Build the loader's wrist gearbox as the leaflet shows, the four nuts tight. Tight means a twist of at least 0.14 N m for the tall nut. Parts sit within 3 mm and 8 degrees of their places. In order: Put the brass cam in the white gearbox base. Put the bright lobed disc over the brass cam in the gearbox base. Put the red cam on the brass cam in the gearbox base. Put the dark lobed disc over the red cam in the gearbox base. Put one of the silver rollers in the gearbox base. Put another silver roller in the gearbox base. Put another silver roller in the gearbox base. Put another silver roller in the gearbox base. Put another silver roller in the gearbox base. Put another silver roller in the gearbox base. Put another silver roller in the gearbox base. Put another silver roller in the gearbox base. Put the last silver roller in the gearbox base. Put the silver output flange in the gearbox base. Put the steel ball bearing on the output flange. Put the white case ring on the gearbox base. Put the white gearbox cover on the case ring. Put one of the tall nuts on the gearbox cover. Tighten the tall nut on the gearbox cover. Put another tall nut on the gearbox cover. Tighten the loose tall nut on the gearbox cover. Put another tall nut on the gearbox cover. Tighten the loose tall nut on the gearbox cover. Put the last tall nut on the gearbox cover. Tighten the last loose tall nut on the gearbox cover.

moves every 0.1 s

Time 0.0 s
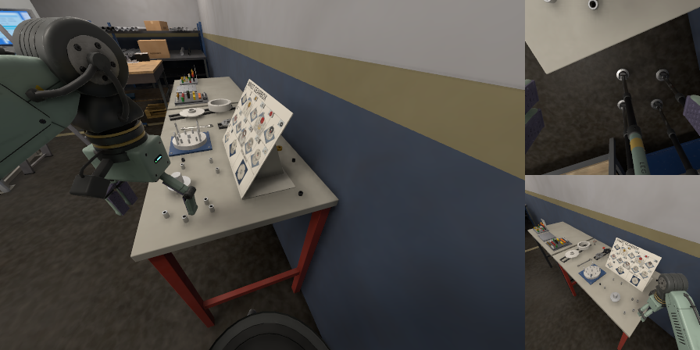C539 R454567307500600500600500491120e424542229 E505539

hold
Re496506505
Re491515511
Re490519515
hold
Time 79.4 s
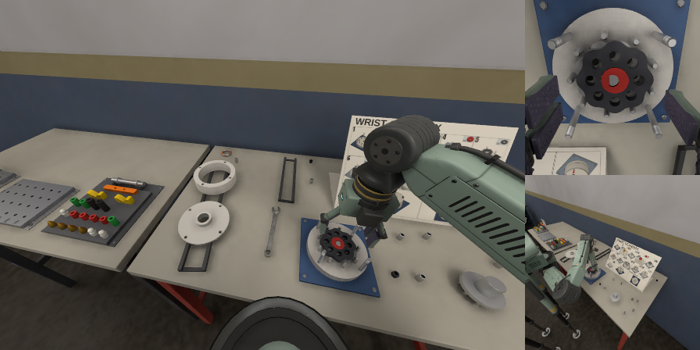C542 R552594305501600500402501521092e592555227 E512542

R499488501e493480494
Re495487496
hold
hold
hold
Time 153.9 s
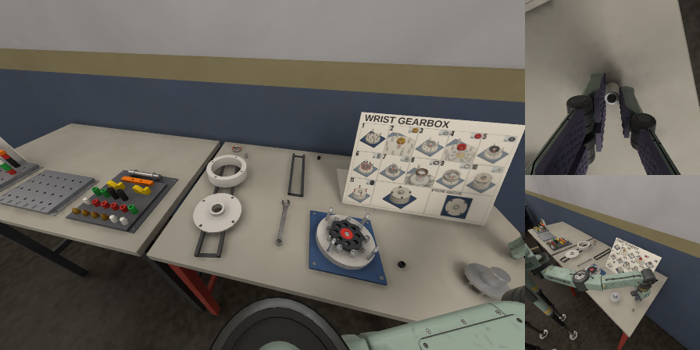C542 R673613303500600500583500444012e595565259 E512542

R500499500
R500497500
R499491500
R496482501
R487473501500499500500
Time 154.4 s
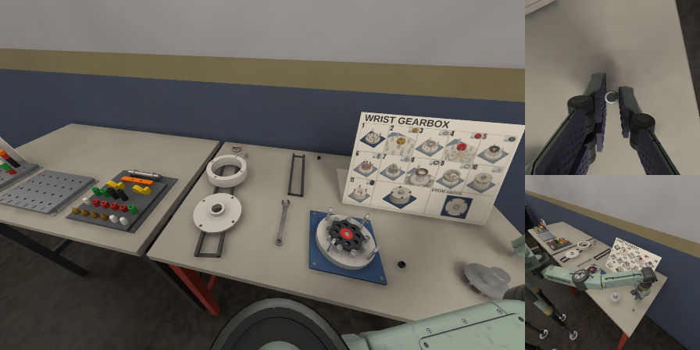C542 R673609303500600500583500444011e595563259 E512542

R474466501e498479467
R460466500500498500500
R446471501500497500500
R438481503500497501500e494489453
R433490504500497502500e493492459
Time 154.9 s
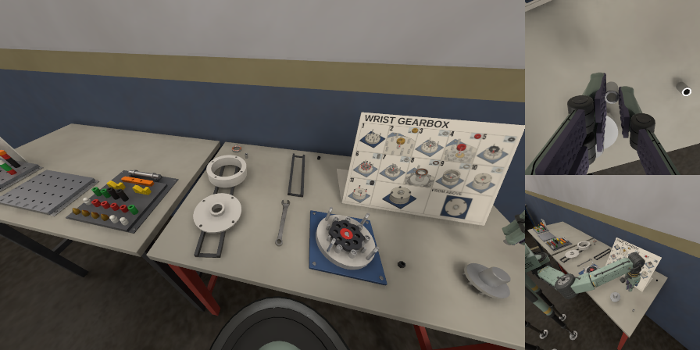C542 R654595304502600500584498446011e593555236 E512542

R435497505500497503500e493495468
R435499506500497502500e494498474
R434499506500497502500e494497479
R436500505500497502500e494496483
R435501504500497502500e494495485
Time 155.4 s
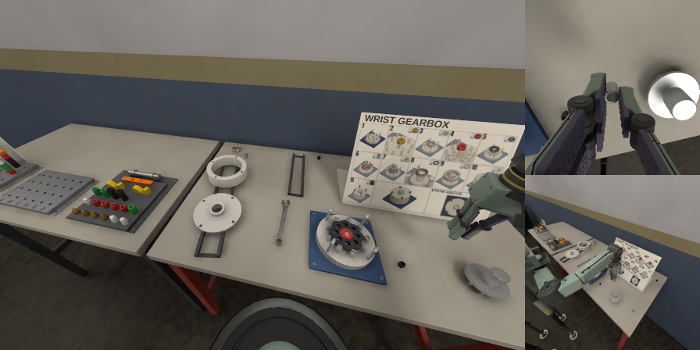C542 R617593307501600500587499452011e590552223 E512542

R436501503500497502500e495496489
R436501503500497502500e496496493
R434501504500497501500e497494497
R434501505500497501500e498492502
R435500506500497501500e499491507
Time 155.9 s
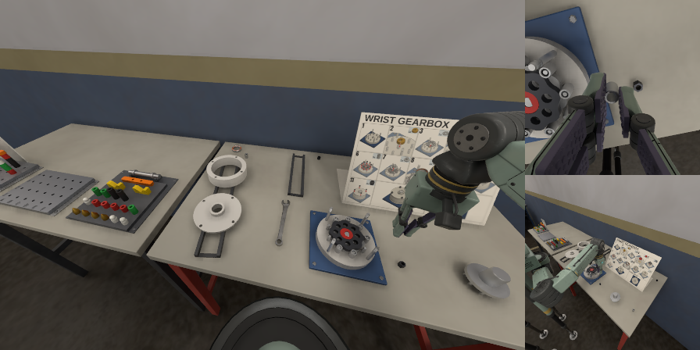C542 R585594308501600500590499456011e588548219 E512542

R434499505500496502500e500490511
R435499504500496502500e499487514
R440499502
R448499502500498501500
R464502502e508506519
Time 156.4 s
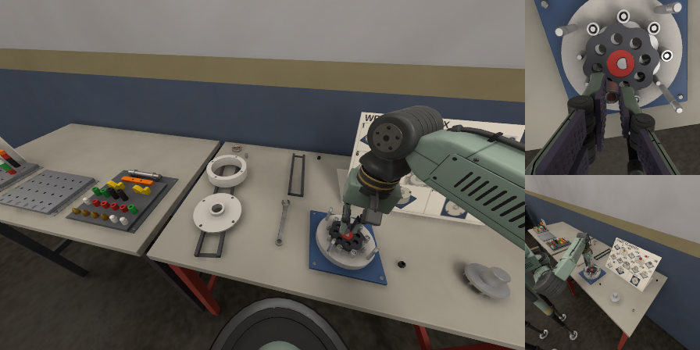C542 R556593310501600500592499461011e587542227 E512542

R480511502e511517516
R491515502
R497513502500499501500
R499507501
R500504500
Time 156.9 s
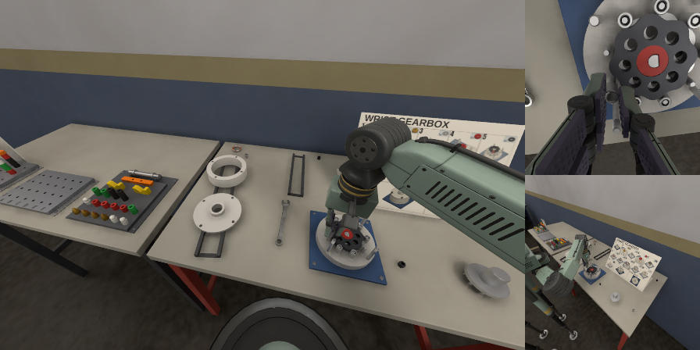C542 R548599311500600500593500462011e590547231 E512542

R500501500
hold
hold
hold
R501500500500500502500
R502502501
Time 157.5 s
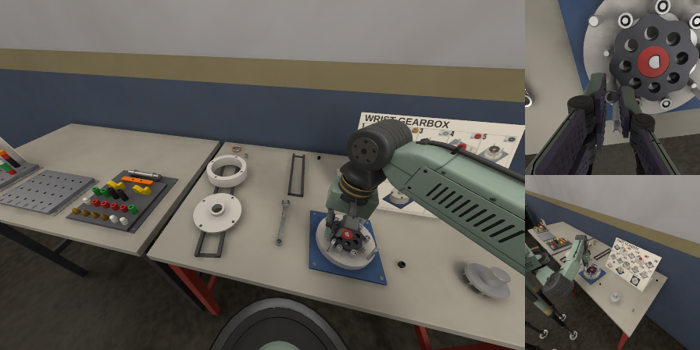C542 R548599311498600500593502462011e590548231 E512542

R502504500
R501505500
R500505500
R500505500
R500500500
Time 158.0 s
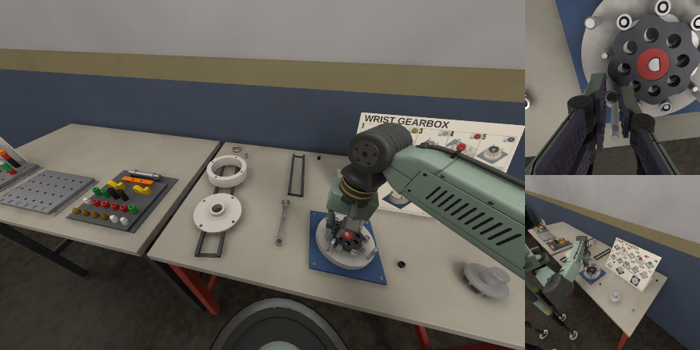C542 R549600311498600500593502462011e591549231 E512542

hold
hold
hold
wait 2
R499499500
R499498500
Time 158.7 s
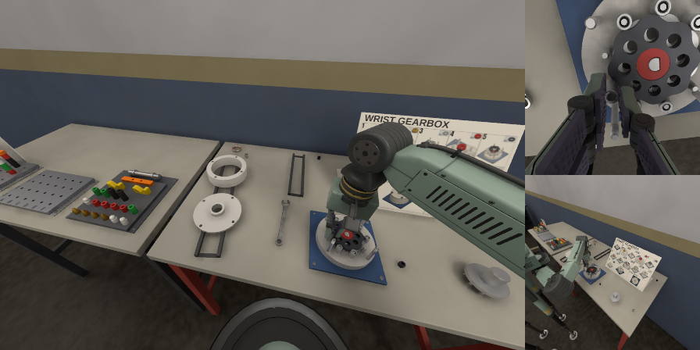C542 R549600311498600500593502462011e591549231 E512542

R499498500500500501500
R500498500499500503500
R500499500499500503500
R499502500
R499505500
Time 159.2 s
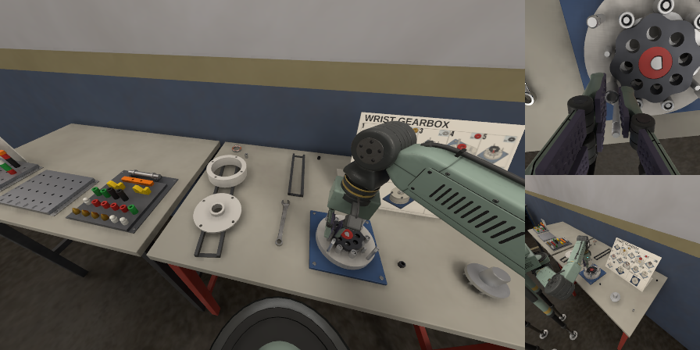C542 R548600311495600499593504462011e591550231 E512542

R500506501
R500500500
R500500501
hold
R500500500
hold
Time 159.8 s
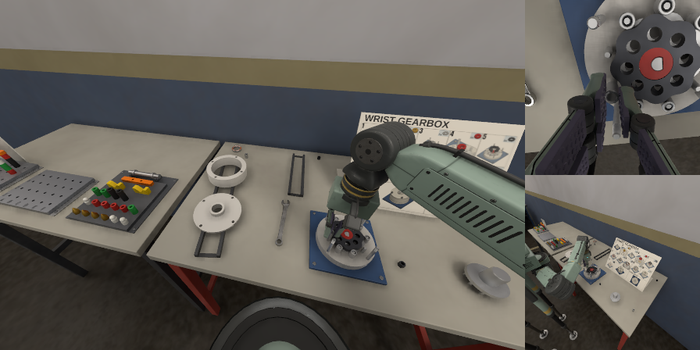C542 R548600311495600499593504462011e591550231 E512542

hold
hold
R500498500
R501497500500500501500
R502497500500500502500
R503498500500500504500
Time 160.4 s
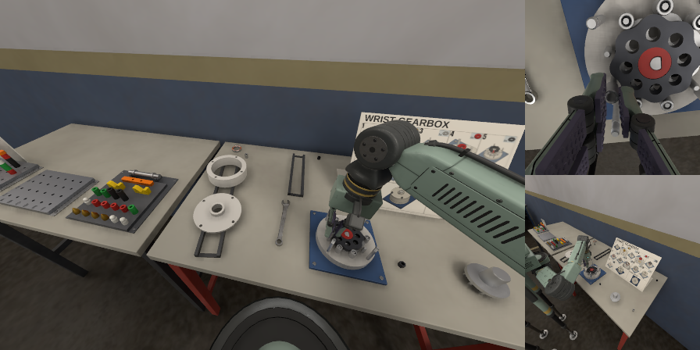C542 R549599311493600499592506462011e591551231 E512542

R502501499
R501504499
R500505500
R500506500
R500506500
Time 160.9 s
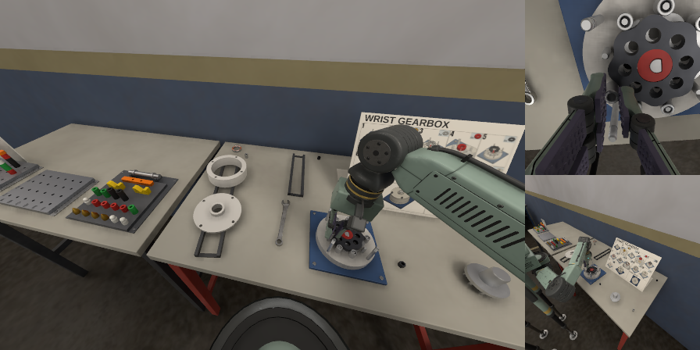C542 R549601311491600499592508462011e592553230 E512542

R501506500
R501506500500501499500
R501506500500501498500
R501504500500500498500
R501503500
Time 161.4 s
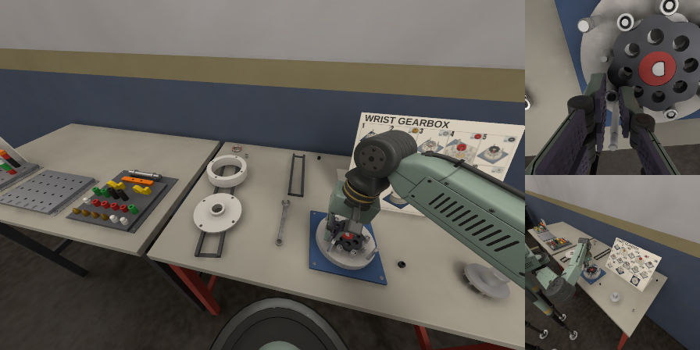C542 R549603311492600499592507462011e592554230 E512542

hold
hold
R500500500500500500500
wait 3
R500500500500500500515
R500500500500500500507
hold
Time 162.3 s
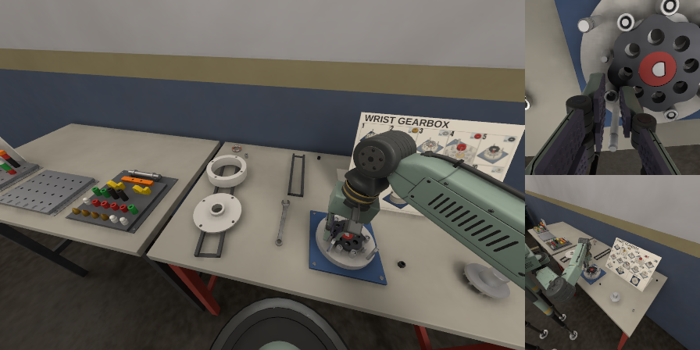C542 R549603311492600499592507462016e592554230 E512542

hold
hold
R501497500
R501492500
R500483499
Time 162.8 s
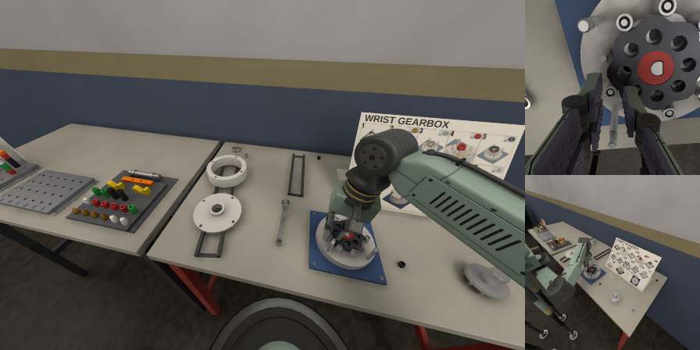C542 R549602311492600499592507462018e592554230 E512542

R500473499
R507474498
R517483497
R534492493499500499500e498504483
R549496488e497509476
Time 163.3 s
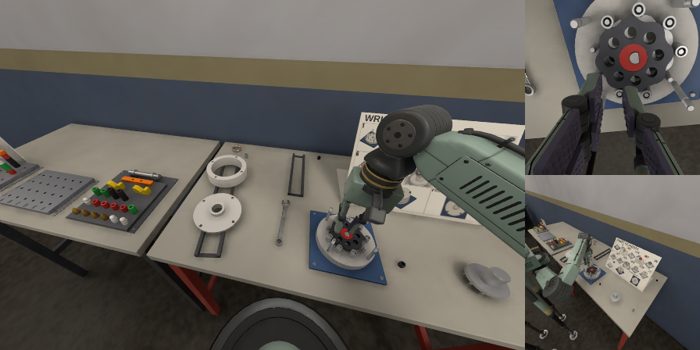C542 R556592309493600499592506462018e591552227 E512542

R559498485500500499500e491500469
R563500486500500498500e490496471
R566502486e492498478
R568503486500500498500e491494483
R568503485e493495487
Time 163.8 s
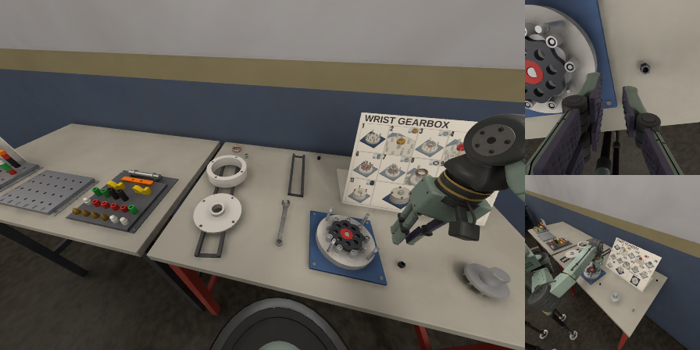C542 R588592302494600499592505462018e587552214 E512542

R566501484500500498500e497500493
R564500485500500497500e501505498
R566500486e504505505
R566500486e505504509
R566502486500500498500e506504513
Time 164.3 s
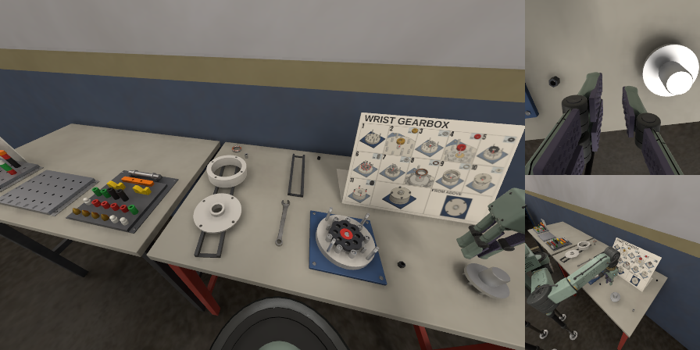C542 R622592294495600500592504462018e588554215 E512542

R566506485500500497500e507506515
R566512487e509508520
R566518487500500497500e510510524
R567523485500500497500e511512529
R560523486500500497500e510512531
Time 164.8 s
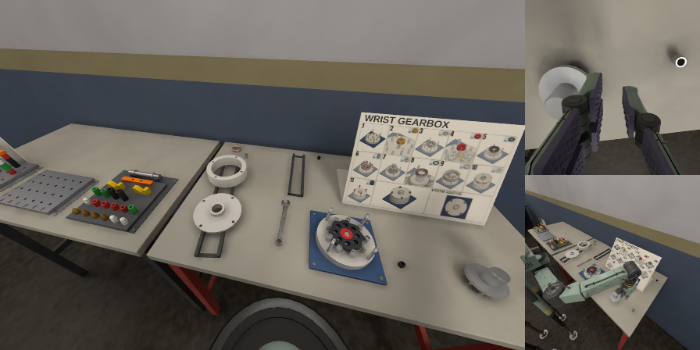C542 R656599286497600500592503462018e592558227 E512542

R551522490e509511534
R536516495
R520509498
R509504499
R503501500
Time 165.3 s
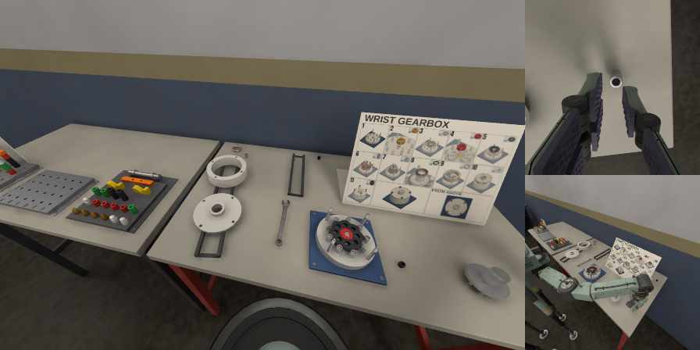C542 R672606283499600500592501462018e595562239 E512542

hold
hold
R500500501500500499500
hold
R501502500500500500509
